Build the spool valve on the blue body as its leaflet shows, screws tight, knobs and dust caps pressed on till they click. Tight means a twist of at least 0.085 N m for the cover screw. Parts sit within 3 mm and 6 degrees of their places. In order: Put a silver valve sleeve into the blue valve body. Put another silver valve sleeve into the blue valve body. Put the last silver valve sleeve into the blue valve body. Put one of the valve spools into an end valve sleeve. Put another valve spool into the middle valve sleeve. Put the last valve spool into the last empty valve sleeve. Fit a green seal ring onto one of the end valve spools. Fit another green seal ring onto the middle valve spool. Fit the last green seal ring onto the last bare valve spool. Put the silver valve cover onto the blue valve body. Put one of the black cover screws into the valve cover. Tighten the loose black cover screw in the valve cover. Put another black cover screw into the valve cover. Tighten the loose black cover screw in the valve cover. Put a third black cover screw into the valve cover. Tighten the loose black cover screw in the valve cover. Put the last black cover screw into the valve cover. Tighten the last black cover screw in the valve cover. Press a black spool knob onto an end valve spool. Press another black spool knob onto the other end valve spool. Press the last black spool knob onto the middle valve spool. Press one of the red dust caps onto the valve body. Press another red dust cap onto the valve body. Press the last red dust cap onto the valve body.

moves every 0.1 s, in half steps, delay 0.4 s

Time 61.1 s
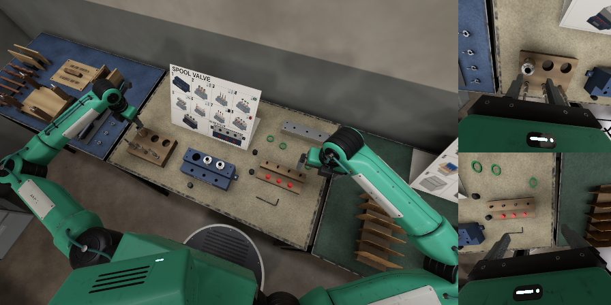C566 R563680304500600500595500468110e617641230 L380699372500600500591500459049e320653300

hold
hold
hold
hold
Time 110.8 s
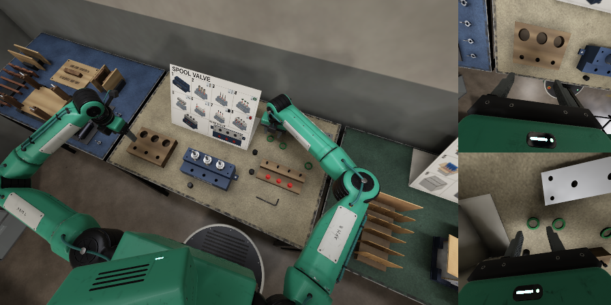C566 R535724365500600500591500460050e580659284 L377682349501600500591499459104e312650286

hold
hold
hold
hold
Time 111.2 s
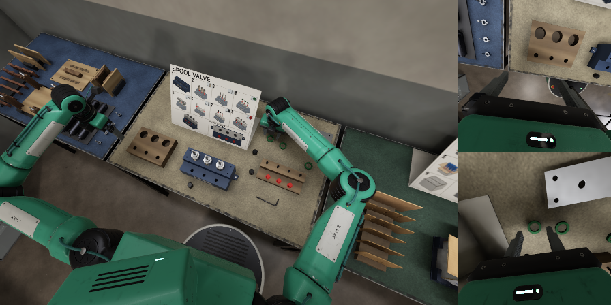C566 R535727366500600501591500460050e580661284 L367680351501600500591499459110e310650281

hold
L503496497
hold
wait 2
R501508496
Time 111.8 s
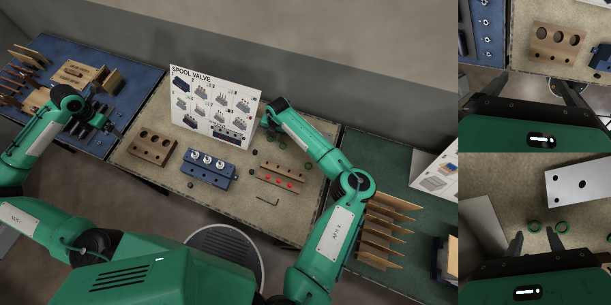C566 R535726366500600501591500460050e580660284 L367680351500600500591500459110e310650281

R499520496
R499528496
R501528496
R501522496
R501514496
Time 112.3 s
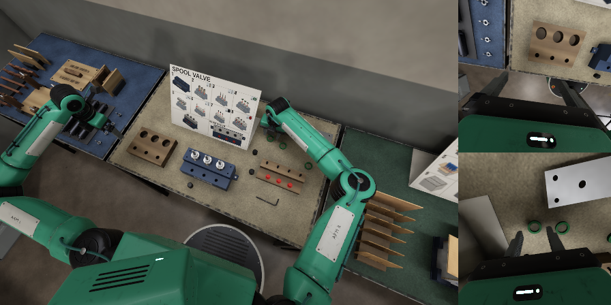C566 R535728365500600501591500460050e580662284 L367680351500600500591500459110e310650281

R501506498
hold
hold
R501498496500502500460
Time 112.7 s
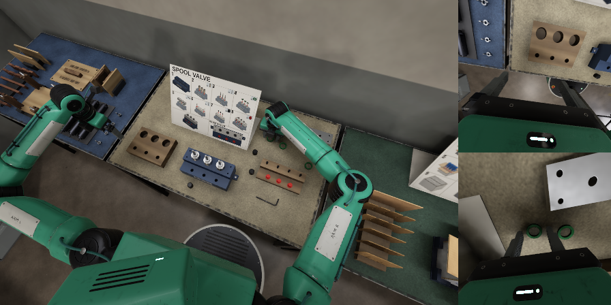C566 R535733365500600501591500460050e579664284 L367680351500600500591500459110e310650281

R501498496500502500460
R501498498500500500464
hold
R501496498
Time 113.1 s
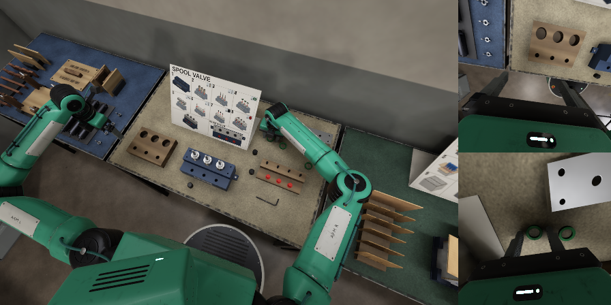C566 R535734365500600501591500459047e579664284 L367680351500600500591500459110e310650281

R501488496
R503478497
R503470499
R501466498
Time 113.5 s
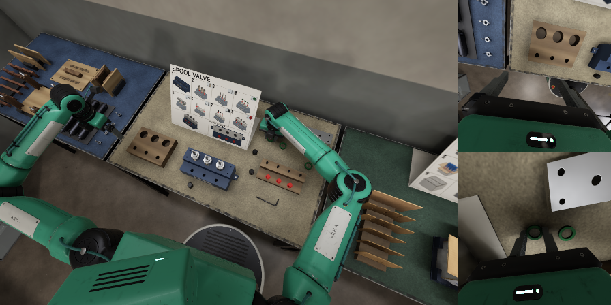C566 R535734365500600500591500459034e579664284 L367680351500600500591500459110e310650281

R501472498
R501482496
hold
hold
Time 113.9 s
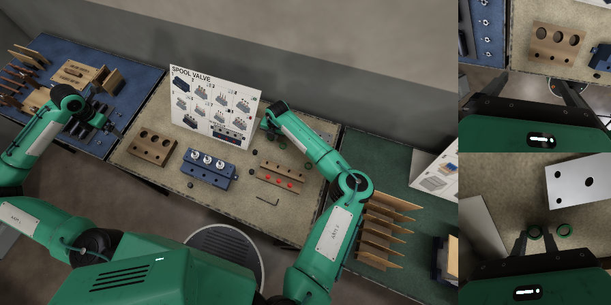C566 R535730365500600501591500459034e580662284 L367680351500600500591500459110e310650281

R501498498
hold
R501496496
R502482484
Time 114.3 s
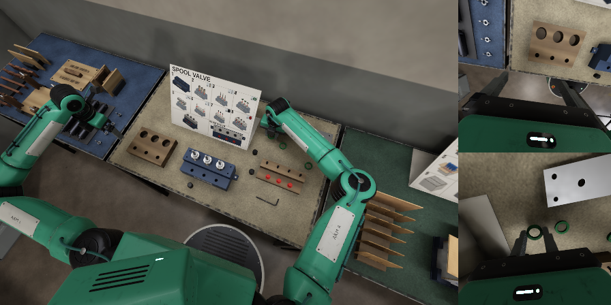C566 R535727365500600500591500459034e580661284 L367680351500600500591500459110e310650281

R501464468
R491444450
R477430434
R459428430
R447434434
R433440439497500501500
